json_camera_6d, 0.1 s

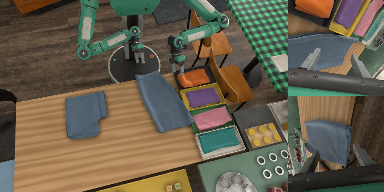R -27 -248 1410, 19 94 29, -44 -18 88, 84. L 222 -156 1288, 17 84 51, 47 39 -79, 76. Base. Camera 1293, 3 -41 -91
{"right": {"position": [-0.027, -0.248, 1.410], "rotation": [-0.878, 0.292, -0.379, -0.440, -0.183, 0.879], "gripper": 0.084}, "left": {"position": [0.222, -0.156, 1.288], "rotation": [0.866, -0.373, 0.333, 0.471, 0.385, -0.794], "gripper": 0.076}, "base": [0.000, 0.000, 0.000]}

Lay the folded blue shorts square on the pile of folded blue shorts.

{"right": {"position": [-0.032, -0.247, 1.409], "rotation": [-0.936, 0.248, -0.250, -0.306, -0.219, 0.926], "gripper": 0.084}, "left": {"position": [0.211, -0.170, 1.294], "rotation": [0.929, -0.288, 0.232, 0.338, 0.411, -0.847], "gripper": 0.076}, "base": [0.000, 0.000, 0.001]}
